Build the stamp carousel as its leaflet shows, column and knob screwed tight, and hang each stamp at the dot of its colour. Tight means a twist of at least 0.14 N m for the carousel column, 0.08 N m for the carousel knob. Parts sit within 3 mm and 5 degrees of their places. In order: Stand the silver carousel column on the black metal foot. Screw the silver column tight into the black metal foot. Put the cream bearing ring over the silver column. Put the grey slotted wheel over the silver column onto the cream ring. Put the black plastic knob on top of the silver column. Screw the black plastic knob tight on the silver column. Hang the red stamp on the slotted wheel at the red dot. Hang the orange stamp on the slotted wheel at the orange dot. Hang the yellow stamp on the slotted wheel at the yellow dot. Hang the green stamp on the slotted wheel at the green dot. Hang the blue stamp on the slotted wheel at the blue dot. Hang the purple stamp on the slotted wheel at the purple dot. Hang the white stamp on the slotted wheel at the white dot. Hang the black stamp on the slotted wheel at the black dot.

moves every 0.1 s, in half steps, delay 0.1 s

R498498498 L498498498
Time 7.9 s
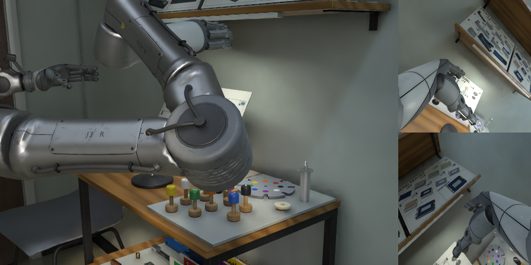C513 R499502502525512596596481477104t509490633i525612635m507613635r489613631e501535392 L411530585589513457455520413104t509510633i525388635m506387635r489387631e286584579

R498504498496498500500
R500516498488496501500
R502528496480496500500
R502536496474494502500
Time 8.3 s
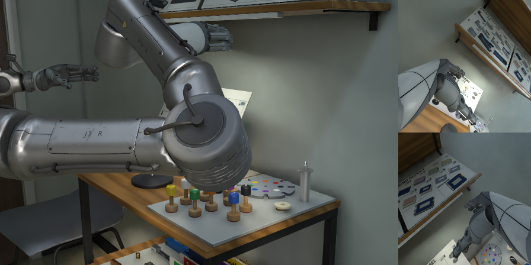C513 R499504502524517596596480480104t509490633i525612635m507613635r489613631e500534391 L411530585589513457455520413104t509510633i525388635m506387635r489387631e286584579

R500540498470492501500
R500542498468492501500
R500542498468492501500
R500540498470492501500
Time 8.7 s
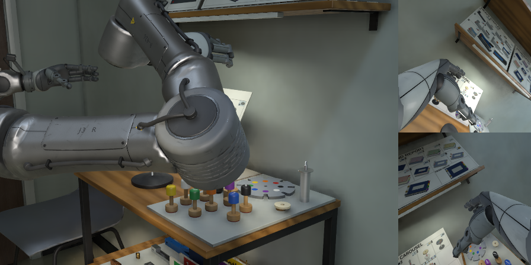C513 R499514501519538590597478489104t509490633i525612635m507613635r489613631e499532386 L411530585589513457455520413104t509510633i525388635m506387635r489387631e286584579

R502538498472494501500
R502534498474494500500
R500528498478494500500
R500522498484496501500
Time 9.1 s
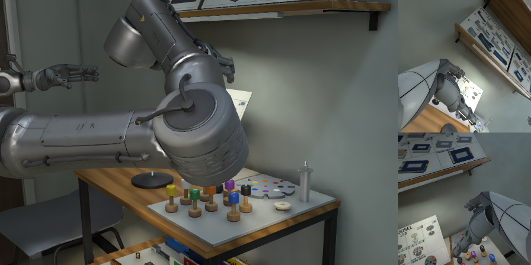C513 R500523501514556582597477499104t509490633i525612635m507613635r489613631e498530385 L411530585589513457455520413104t509510633i525388635m506387635r489387631e286584579

R500512498490498501500
R500504498
R498500498
hold
hold
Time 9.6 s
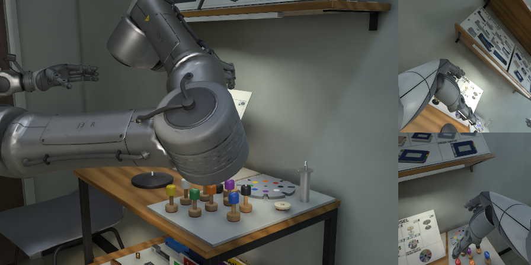C513 R500526501513561578597477502104t509490633i525612635m507613635r489613631e498530386 L411530585589513457455520413104t509510633i525388635m506387635r489387631e286584579

hold
hold
R498498498
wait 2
R498498498 B501501499
B509505493
B521513484
B534521474
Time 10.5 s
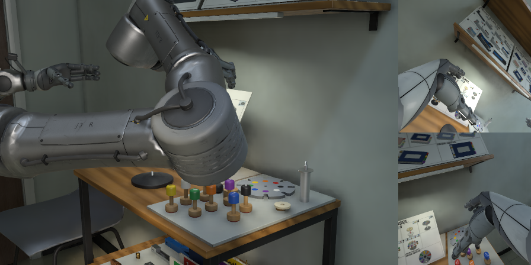C513 R502525501515561578597477499104t509490633i525612635m507613635r489613631e498530387 L414529587588514455453521414104t509510633i525388635m506387635r489387631e290584585

R499502510498500500500 B543526468
B547528465
B544527467
B536522472
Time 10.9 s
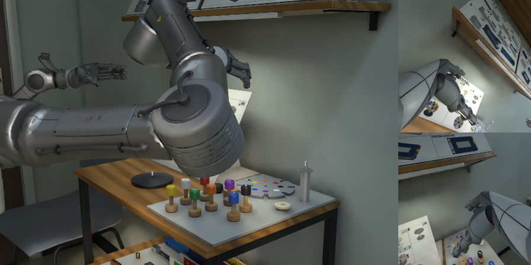C513 R511526509521562576597477491104t509490633i525612635m507613635r489613631e497530393 L432531602584513447445520419104t509510633i525388635m506387635r489387631e304584606

B525515481
R497496490 B511507491
hold
hold
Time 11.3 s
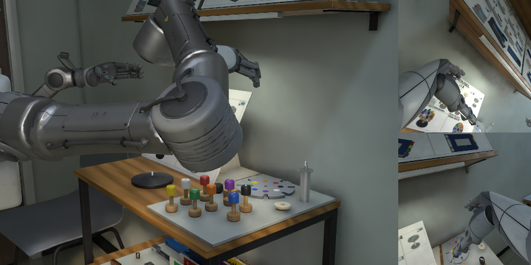C513 R516526511525561575596477487104t509490633i525612635m507613635r489613631e496529397 L441531608581513443442520421104t509510633i525388635m506387635r489387631e316584621

hold
hold
hold
hold
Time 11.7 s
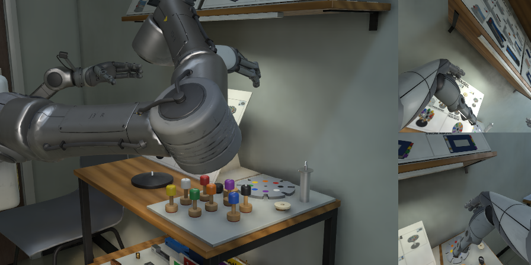C513 R516526510525561575596477487104t509490633i525612635m507613635r489613631e496530397 L441530607581514443442520421104t509510633i525388635m506387635r489387631e316584621

hold
hold
hold
hold
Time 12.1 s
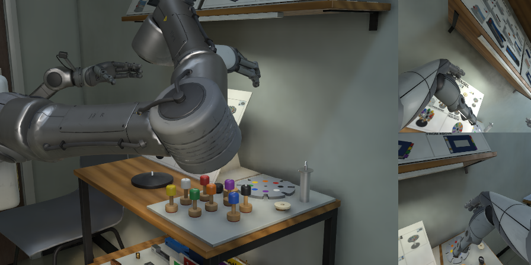C513 R516526510525561575596477487104t509490633i525612635m507613635r489613631e496529397 L441530607581513443442520421104t509510633i525388635m506387635r489387631e316584621

hold
hold
Re500496500 Le498498496
R498500498e500492498 L498500498e497496492
Re498490496 Le495494491
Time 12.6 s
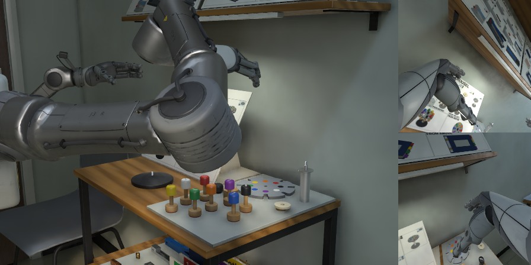C513 R516526510525561575596477487104t509490633i525612635m507613635r489613631e496529397 L441530607581513443442520421104t509510633i525388635m506387635r489387631e316584620

Re500490498 Le495494491
Re500488498 Le495492489
Re500486498 Le495492488
Re498484496 Le493490487
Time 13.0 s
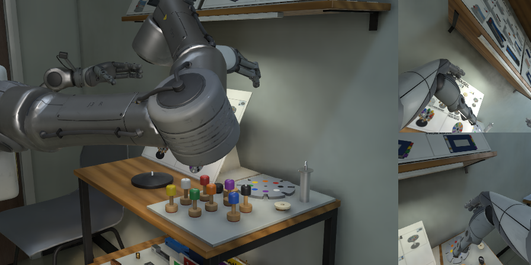C513 R516526510525561575596477487104t509490633i525612635m507613635r489613631e496526395 L441530607581513443442520421104t509510633i525388635m506387635r489387631e315582618

Re498482496 Le491488485
Re498480496 Le492486483
Re498480496 Le490484483
Re498480496 Le490482483
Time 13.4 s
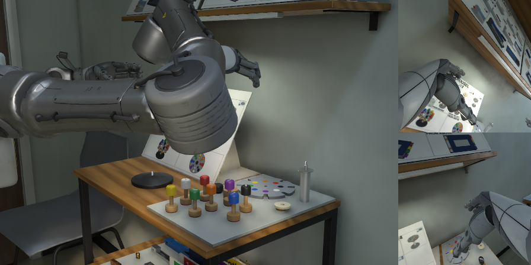C513 R516526510525561575596477487104t509490633i525612635m507613635r489613631e495522394 L441530607581513443442520421104t509510633i525388635m506387635r489387631e313580615

Re498480498 Le490482481
Re498480498 Le492480481
Re498480498 Le492480481
Re498482498 Le492480481
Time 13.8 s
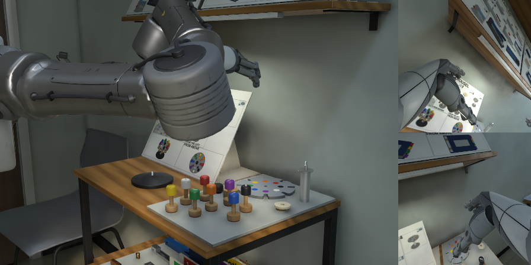C513 R516526510525561575596477487104t509490633i525612635m507613635r489613631e494517393 L441530607581514443442520421104t509510633i525388635m506387635r489387631e310576611

Re500482500 Le492478481
Re500482500 Le494478481
Re498484500 Le494480479
Re498484500 Le496480478
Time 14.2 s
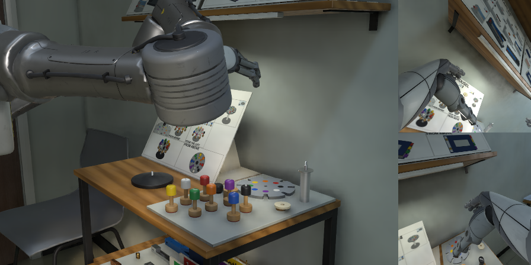C513 R516526510525561575596477487104t509490633i525612635m507613635r489613631e494513392 L441530607581514443442520421104t509510633i525388635m506387635r489387631e308571607

Re498482500 Le498482476
Re498484500 Le498484474
Re498486500 Le503486472
Re498486500 Le503488470
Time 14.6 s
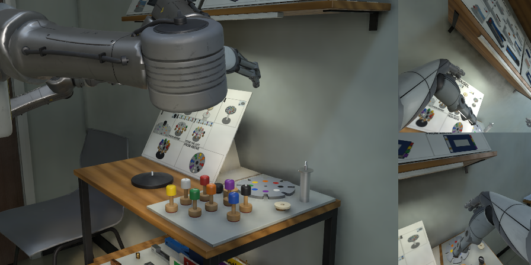C513 R516526510525561575596477487104t509490633i525612635m507613635r489613631e493509391 L441530607581513443442520421104t509510633i525388635m506387635r489387631e307567602

Re496486500 Le507492468
Re496486500 Le507492467
Re496488502 Le509492465
Re496488502 Le509492463
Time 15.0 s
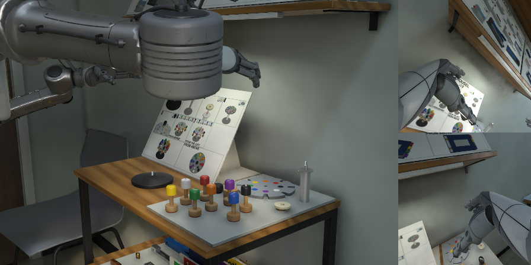C513 R516526510525561575596477487104t509490633i525612635m507613635r489613631e492505391 L441530607581514443442520421104t509510633i525388635m506387635r489387631e307564595

Re496488502 L498498500e511490463
Re496488502 Le511488467
Re496490502 Le508490475
Re496494502 Le508492481
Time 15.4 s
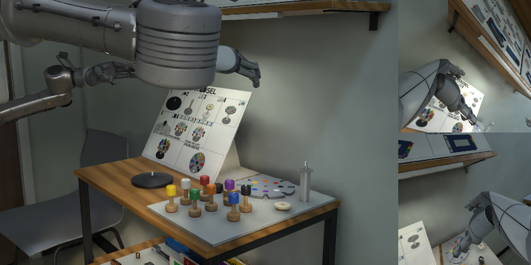C513 R516526510525561575596477487104t509490633i525612635m507613635r489613631e491502390 L441530607581513443442520421104t509510633i525388635m506387635r489387631e309562587

R498496500e498496502 Le507492485
Re498498502
hold
L498496498
